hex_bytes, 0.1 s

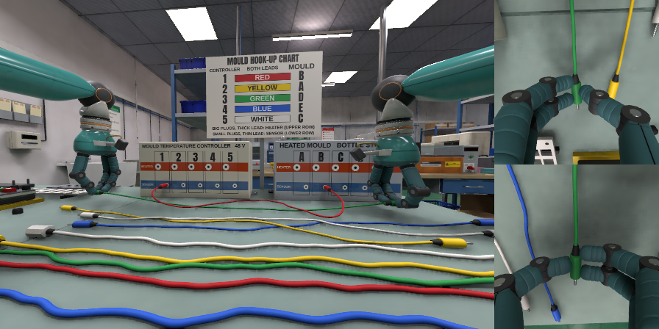R 316 106 345, 7 100 -1, 10 0 100, 7, tips 0 -13 129, 12 11 130, -12 10 131. L -392 83 426, -5 100 1, -17 0 -99, 4, tips 0 11 145, 12 -11 146, -12 -10 147. Base. Camera 126, 0 5 100, 100 0 0

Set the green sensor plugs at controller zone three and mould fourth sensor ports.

7FF7F87F1800800800FFF800800800800800800800800800800800800800800800FFF800800800800800800800800800800800800
